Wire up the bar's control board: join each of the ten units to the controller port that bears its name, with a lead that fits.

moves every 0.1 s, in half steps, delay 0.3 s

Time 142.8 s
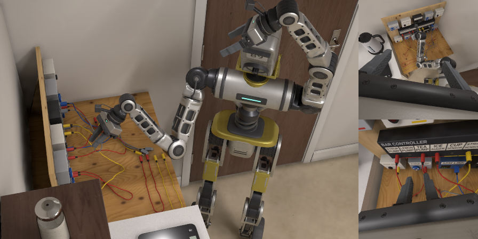C546 R435860562440569460444500583024e514879577 L546730554427567514529512595110e629750560

R544552526487438507500e508542593
R541550532492438503500e493538620
R539544534496436502500e486526631
R537538536498436500500e478512635
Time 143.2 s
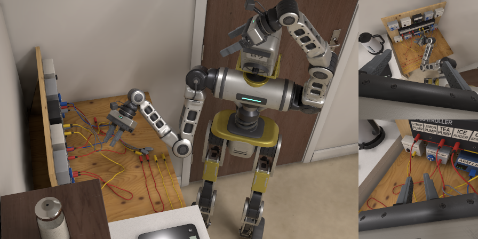C546 R446868566455560434417500556024e519885585 L546730554427567514529512595110e629750560

R535536539502436498500e470498634
R534532541506436499500e464482631
R532528543508438501500e460468627
R530526545512438503500e457454619
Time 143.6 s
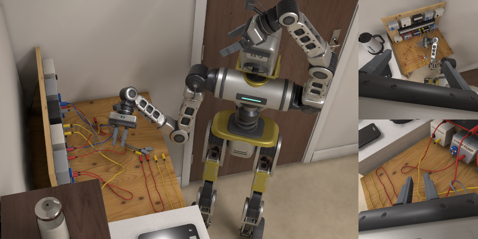C546 R455878575494557418400500507024e514891619 L546730554427567514529512595110e629750560

R528526545514438503500e452442606
R526528543512440505500e451434594
R526532541511440507500e452430580
R525536538511438509500e450426566
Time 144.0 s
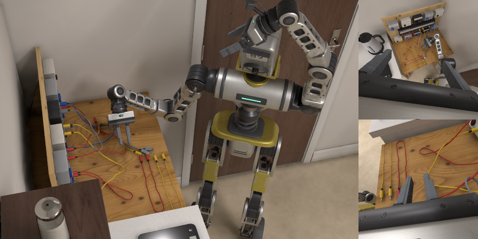C546 R461884583526562426406500467024e508885639 L546730554427567514529512595110e629751560

R521542532511440511500e449424550
R518548520509448511500e453432532
R513546509505458509500e457446514
R508538505503470506500e470468501
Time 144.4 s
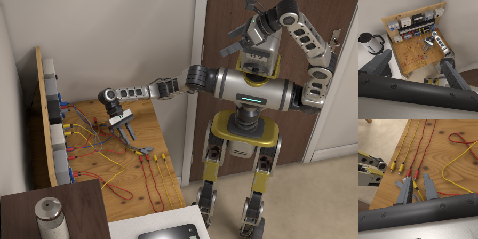C546 R467892592554571454434500425024e494866659 L546730554427566514529512595110e629751560

R502526502504482504500
R500512500502492504500
R500504498500498502500
hold
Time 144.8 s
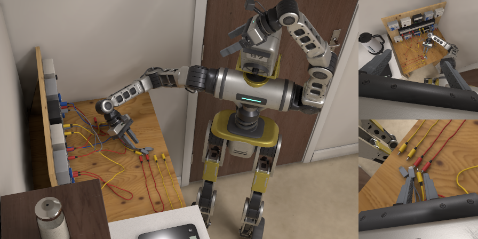C546 R469901595560575473458501409024e488858660 L546730554427567514529512595110e629750560

R500500500
R500500500
R500508496
R499518492
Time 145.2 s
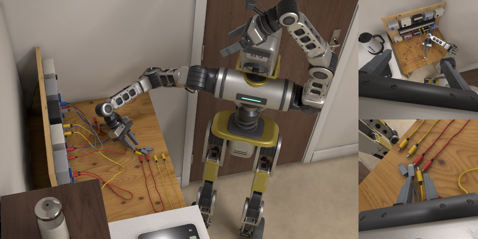C546 R469902594560576474460501408024e487858660 L546730554427567514529512595110e629750560

R501528492
R505532494
R504528498
R502518500
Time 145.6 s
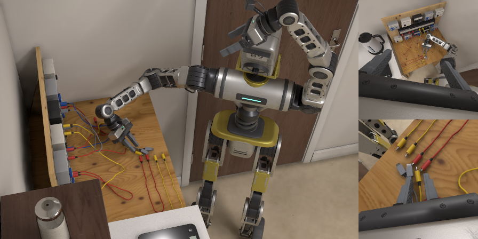C546 R469904593560576474460501409024e487859659 L546730554427567514529512595110e629750560

R504508500
R510502499
R512500499
R510500501
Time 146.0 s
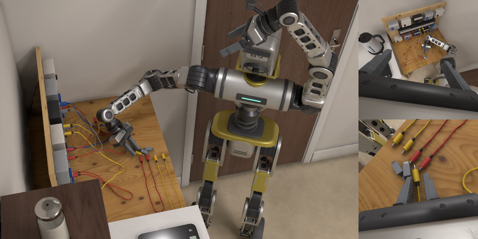C546 R470909593560576474460501409024e488860658 L546730554427567514529512595110e629750560

R506500501
R504500500
hold
hold
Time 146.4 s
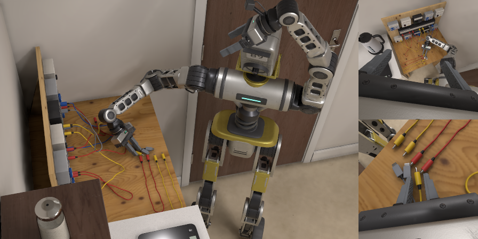C546 R472910593560576474460501409024e489861659 L546730554427567514529512595110e629750560

hold
R500500500498498500476
hold
R500500500500500500500
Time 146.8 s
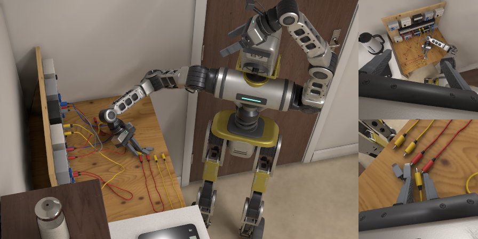C546 R472910593560576474460501409024e489861659 L546730554427567514529512595110e629750560

hold
R500498500
R500482500500506500500
R498464500500514500500
